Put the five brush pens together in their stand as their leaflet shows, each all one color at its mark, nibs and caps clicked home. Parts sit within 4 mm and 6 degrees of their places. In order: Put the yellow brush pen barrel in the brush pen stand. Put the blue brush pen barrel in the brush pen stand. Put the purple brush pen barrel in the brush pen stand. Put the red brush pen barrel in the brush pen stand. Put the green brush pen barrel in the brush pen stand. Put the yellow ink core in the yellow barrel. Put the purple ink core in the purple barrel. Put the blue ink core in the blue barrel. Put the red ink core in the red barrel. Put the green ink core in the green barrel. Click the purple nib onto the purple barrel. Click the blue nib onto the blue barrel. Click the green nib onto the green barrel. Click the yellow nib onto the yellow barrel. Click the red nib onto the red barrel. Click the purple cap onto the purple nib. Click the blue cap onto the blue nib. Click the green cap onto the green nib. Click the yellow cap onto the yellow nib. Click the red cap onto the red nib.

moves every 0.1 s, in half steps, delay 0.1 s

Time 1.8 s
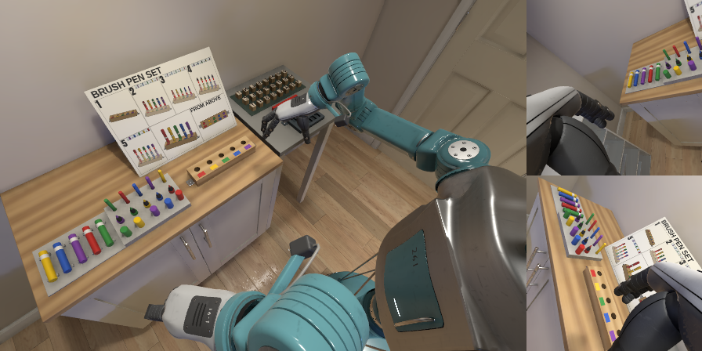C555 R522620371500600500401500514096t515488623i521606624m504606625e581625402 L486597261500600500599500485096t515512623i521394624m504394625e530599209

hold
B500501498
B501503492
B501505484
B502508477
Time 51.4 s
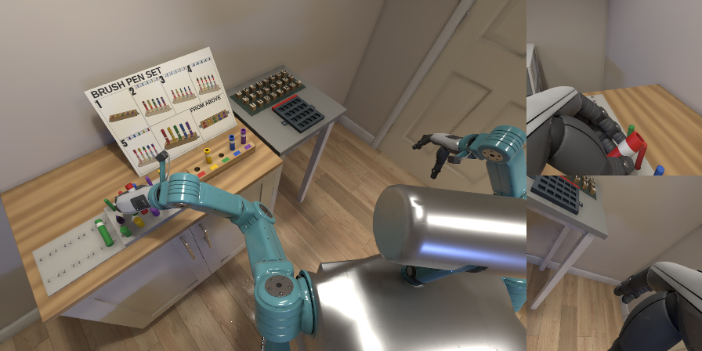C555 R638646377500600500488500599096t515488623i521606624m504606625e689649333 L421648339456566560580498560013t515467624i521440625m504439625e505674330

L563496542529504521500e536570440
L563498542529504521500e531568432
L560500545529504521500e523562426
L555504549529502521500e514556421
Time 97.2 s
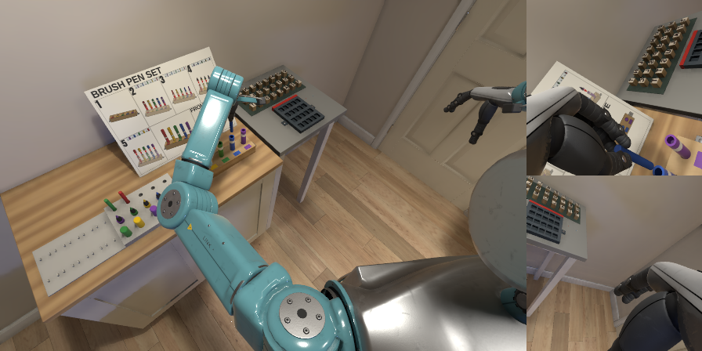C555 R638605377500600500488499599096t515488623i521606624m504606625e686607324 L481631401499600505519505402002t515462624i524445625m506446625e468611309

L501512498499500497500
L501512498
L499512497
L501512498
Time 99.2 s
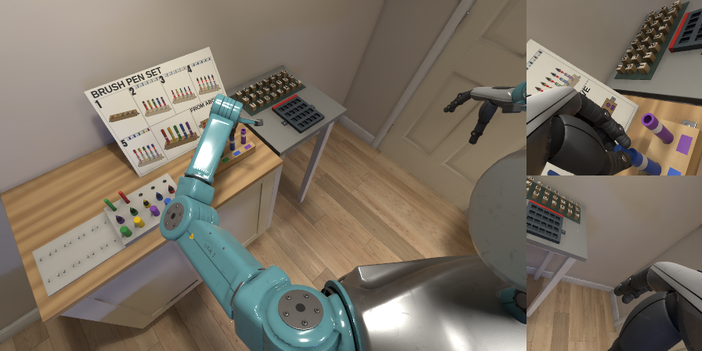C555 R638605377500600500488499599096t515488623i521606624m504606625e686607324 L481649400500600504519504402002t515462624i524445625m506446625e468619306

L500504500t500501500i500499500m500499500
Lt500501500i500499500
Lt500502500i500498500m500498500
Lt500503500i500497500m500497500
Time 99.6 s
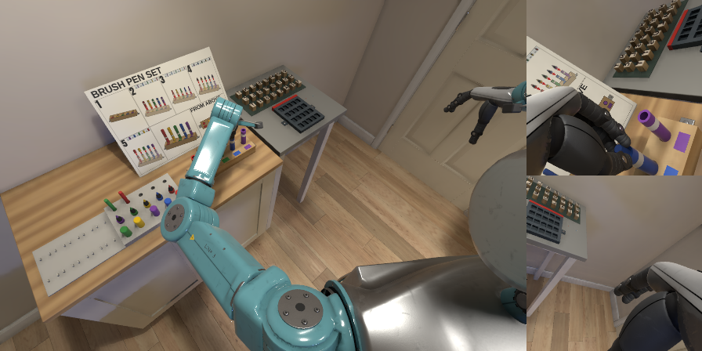C555 R638605377500600501488499599096t515488623i521606624m504606625e686607324 L481651400500600504519504402004t515463624i524444626m506445626e468620305

Lt500506500i500494500m500492500
Li500493500m500492500
Li500495500
Lm500498500
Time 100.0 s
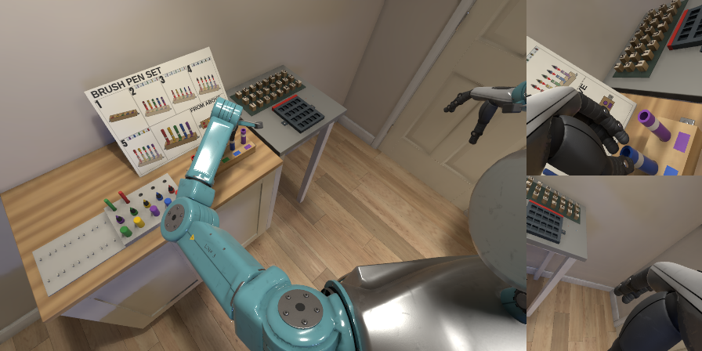C555 R638605377500600500488499599096t515488623i521606624m504606625e686607324 L481651400500600504519504402013t514468624i524440626m506440625e468620305

hold
Lt501500500
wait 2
L474486481
L445474460
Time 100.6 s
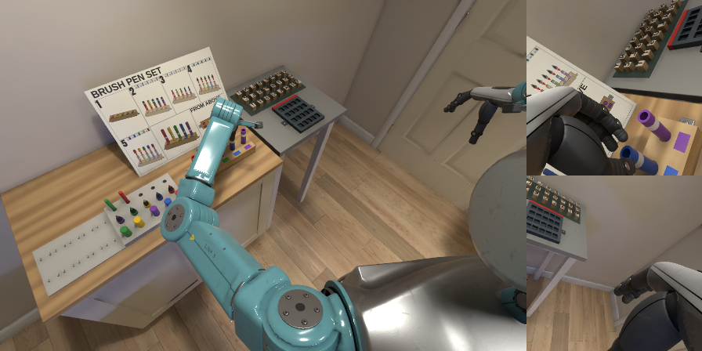C555 R638605377500600500488499599096t515488623i521606624m504606625e686607324 L481651400500600504519504402019t515470624i524436626m506436625e468620305

L424480448498500499500
L419494443
L418500443
L416500442
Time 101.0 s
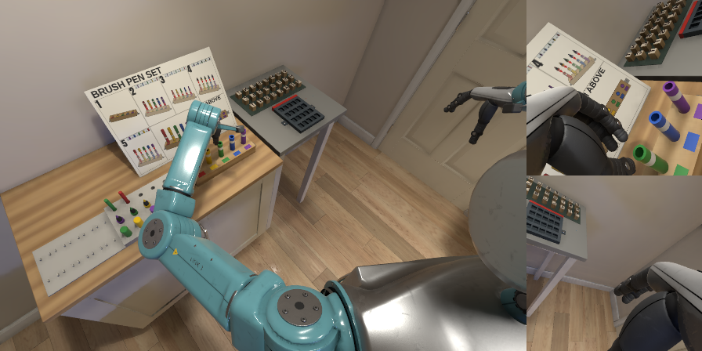C555 R638605377500600501488499599096t515488623i521606624m504606625e686607324 L467648390501600504520503402019t515470624i524436626m506436625e459618295

L414500441497500501500
L416500442e462472440
L418502443
L416506442498500499500
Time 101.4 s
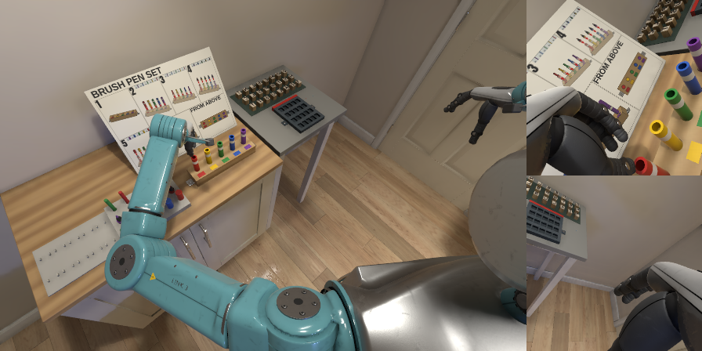C555 R638605377500600500488499599096t515488623i521606624m504606625e686607324 L449648378500600503519503402019t515470624i524436626m506436625e450615282

L416510442
L416512442497500501500
L418514443
L418514443498500499500
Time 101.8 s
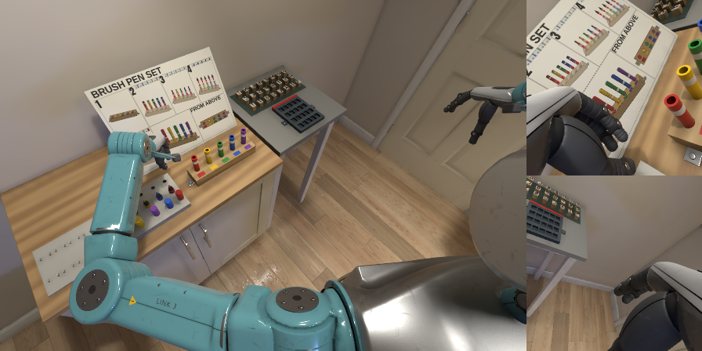C555 R638605377500600500488499599096t515488623i521606624m504606625e686607324 L431650365500600502519502402019t515470624i524436626m506436625e445609270

L416514442498500499500
L416514442497500501500
L418514443
L423512445
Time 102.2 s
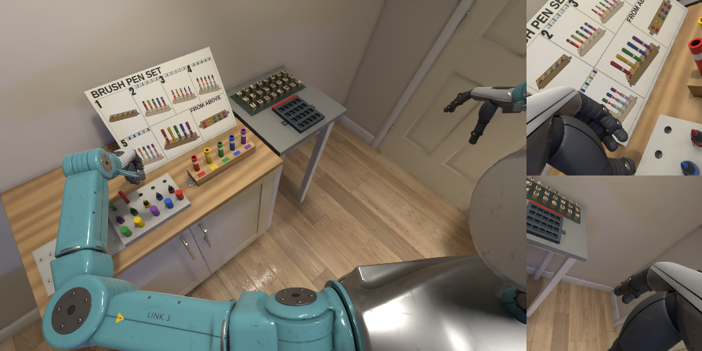C555 R638605377500600500488499599096t515488623i521606624m504606625e686607324 L415652354501600501519501402019t515470624i524436626m506436625e443604262

L451508466
hold
hold
L502500501
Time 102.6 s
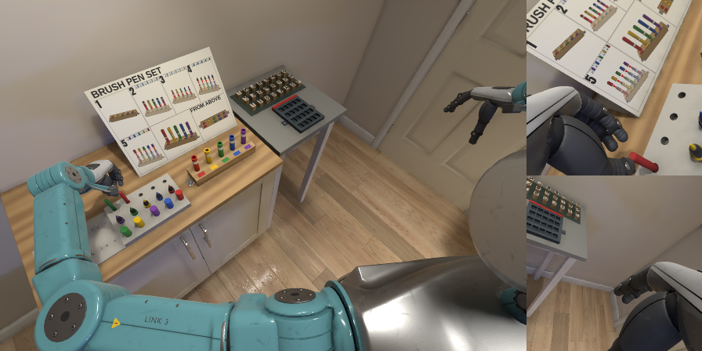C555 R638605377500600501488499599096t515488623i521606624m504606625e686607324 L402654345500600500519500402019t515470624i524436626m506436625e443603261

L501502498
L501512498
L503520499
L503528499498500499500
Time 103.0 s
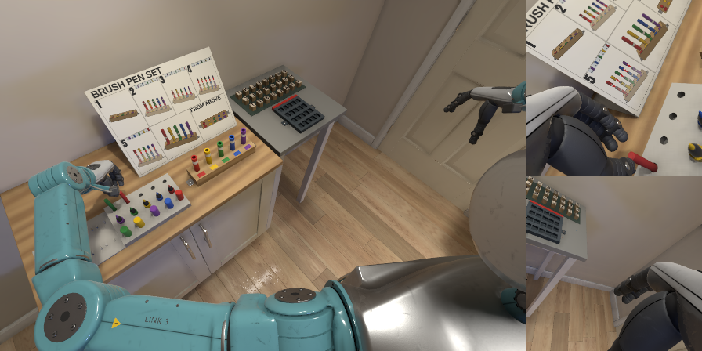C555 R638605377500600501488499599096t515488623i521606624m504606625e686607324 L402655345500600500519500402019t515470624i524436626m506436625e443604261

L501530498t500497500i500504500m500503500
L500522500t500495500i500506500m500505500
L500512500i500506500m500505500
Lt500496500i499506500m500506500
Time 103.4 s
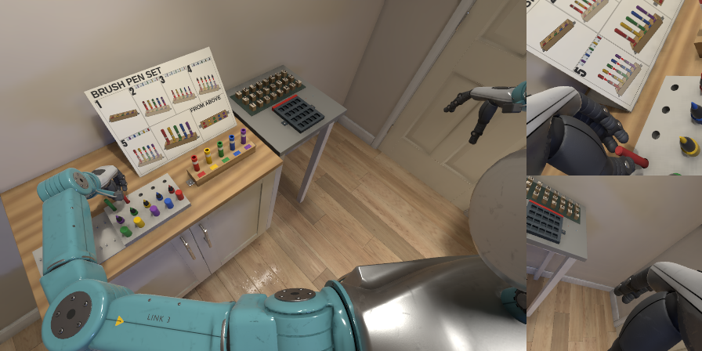C555 R638605377500600500488499599096t515488623i521606624m504606625e686607324 L403661345501600500519499402013t515467624i524439626m506439626e443606261

Lt500496500i499506500m500506500
Lt500496500i500506500m500506500
Lt499500500m500501500
Lt500495498i499503498m500502498
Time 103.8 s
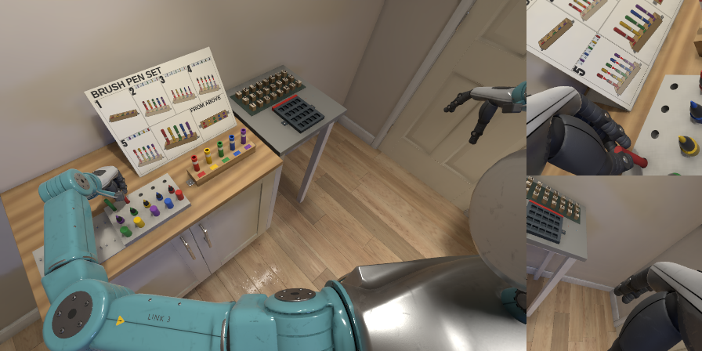C555 R638605377500600501488499599096t515488623i521606624m504606625e686607324 L403661345501600500519500402004t515464625i524445626m506445626e443606261

L500502500t501491497i499503498m500503498
Lm500503498
Lt501491498i499504499m500504499
L500492500t500492498m500504498
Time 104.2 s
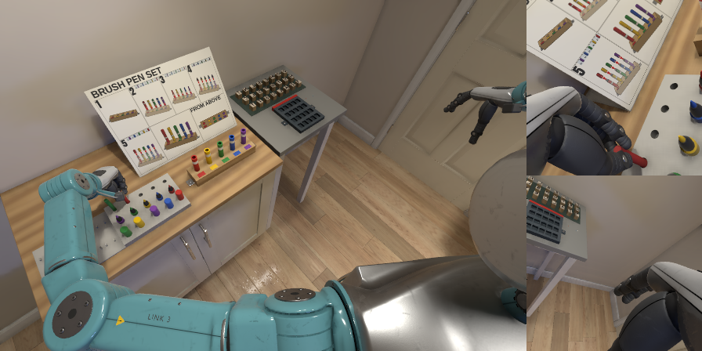C555 R638605377500600500488499599096t515488623i521606624m504606625e686607324 L403661345501600500519499402002t516463624i524447625m507445625e443606261

L500478500
L507458504
L519438511
L541436525502500501500
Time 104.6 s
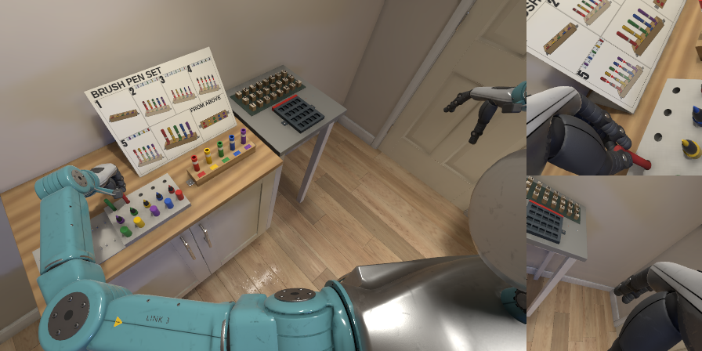C555 R638605377500600500488499599096t515488623i521606624m504606625e686607324 L403657345501600500519499402002t516462624i524447626m507445625e443604261

L566448542
L584460551502500501500
L588464556
L588464556503500499500
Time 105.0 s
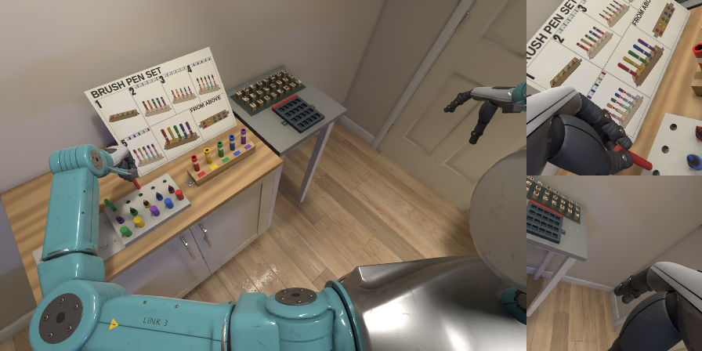C555 R638605377500600500488499599096t515488623i521606624m504606625e686607324 L416645353499600500519501402002t516462624i524447626m507445625e442602261

L586464555504502500500
L587464553
L589464554503500499500
L589466554504500500500e518514558
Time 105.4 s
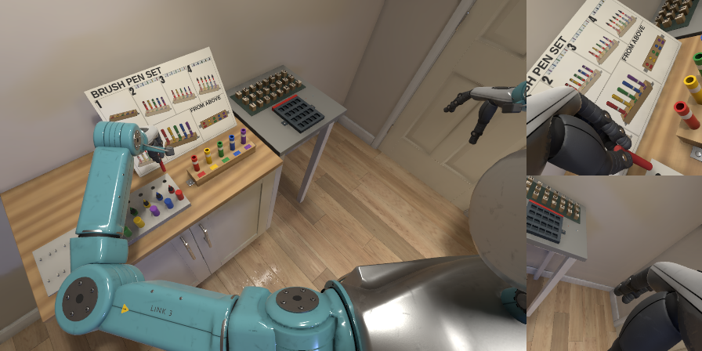C555 R638605377500600500488499599096t515488623i521606624m504606625e686607324 L434638365499600503519503402001t516462624i524447626m507445625e444606270

L588470556
L570476543
L534488521
L507498504
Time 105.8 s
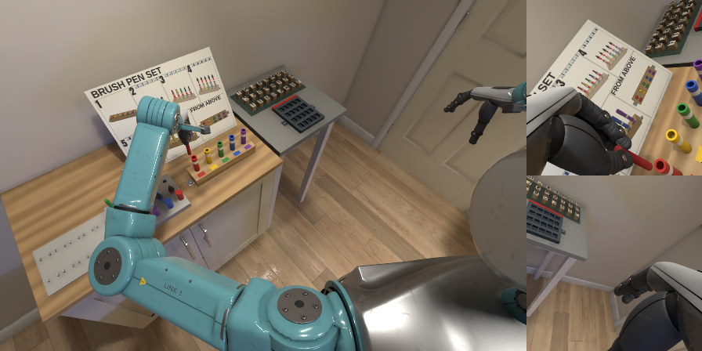C555 R638605377500600500488499599096t515488623i521606624m504606625e686607324 L452631376499600504519505402001t516462624i524447626m507445625e449610282

hold
hold
hold
hold
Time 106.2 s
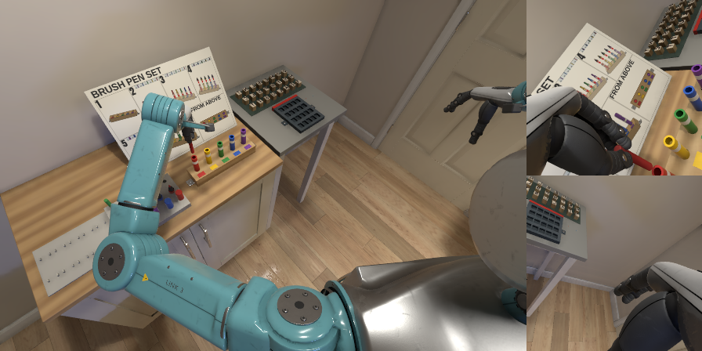C555 R638605377500600501488499599096t515488623i521606624m504606625e686607324 L453631376499600504519505402001t516462624i524447626m507445625e449610283

L500504500
L500510500
L499514502498500499500
L497512501497500498500
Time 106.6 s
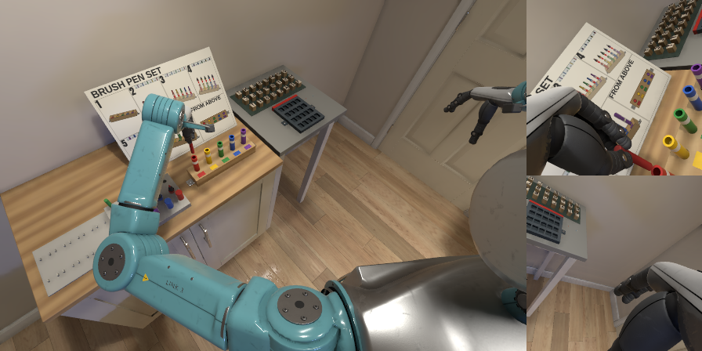C555 R638605377500600500488499599096t515488623i521606624m504606625e686607324 L453631376499600505519505402001t516462624i524447626m507445625e449610283

L499512502
L499510502498500499500
L500512500
L500512500
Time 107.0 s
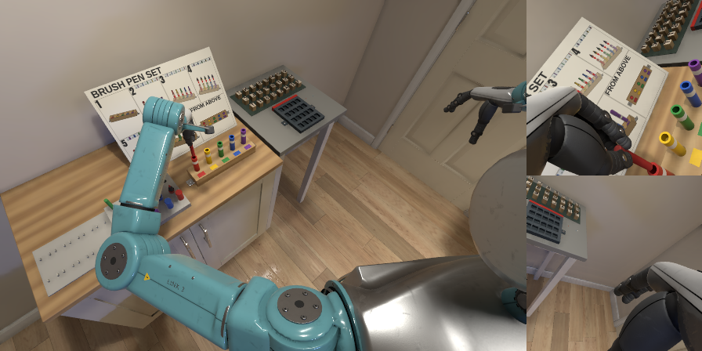C555 R638605377500600500488499599096t515488623i521606624m504606625e686607324 L453634376500600502519502402001t516462624i524447626m507445625e450611283

L500512500t501492497
L498512499
L498512499
L500510500
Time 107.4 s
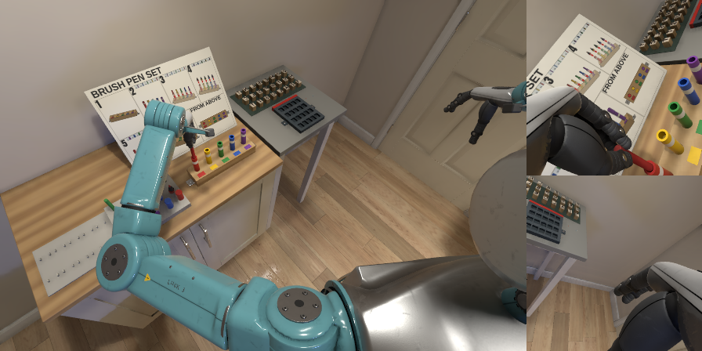C555 R638605377500600500488499599096t515488623i521606624m504606625e686607324 L453637376500600502519502402001t516462624i524447626m507445625e450612283

L500510500
hold
hold
hold
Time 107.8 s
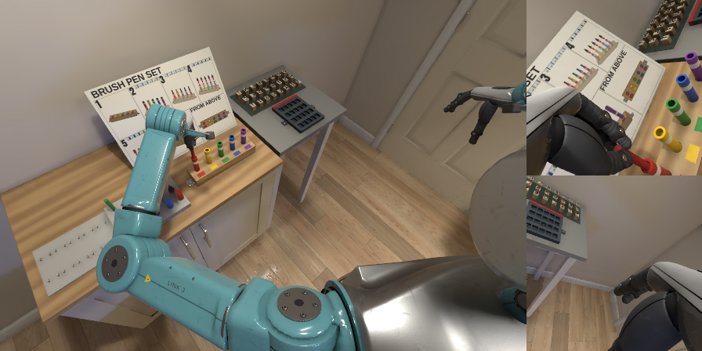C555 R638605377500600500488499599096t515488623i521606624m504606625e686607324 L453639376500600502519502402001t516462624i524447626m507445625e450612282

L500518500
L500538500
L500548500
L500546500
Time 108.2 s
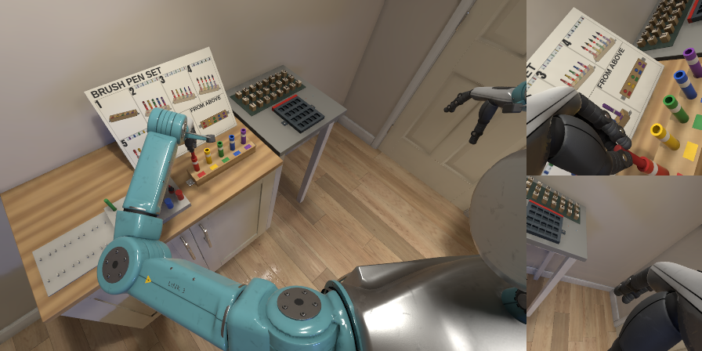C555 R638605377500600501488499599096t515488623i521606624m504606625e686607324 L453643376500600502519502402001t516462624i524447626m507445625e450613282

L500536500
L500526500t501495499i499503499m499503499
L500514500t500498500i500501500m500501500
Lt500501500i500499500m500499500
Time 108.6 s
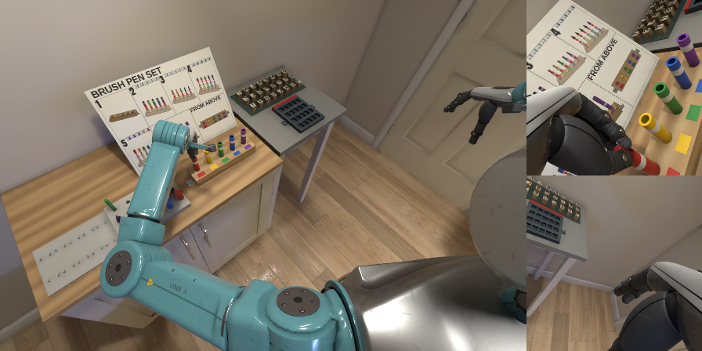C555 R638605377500600500488499599096t515488623i521606624m504606625e686607324 L453651376500600502519502402001t516462624i524447626m507445625e450616280

Li500499500m500498500
Lt500502500i500498500m500498500
Lt500502500i500497500m500497500
Lt500506500i500491501m500494500
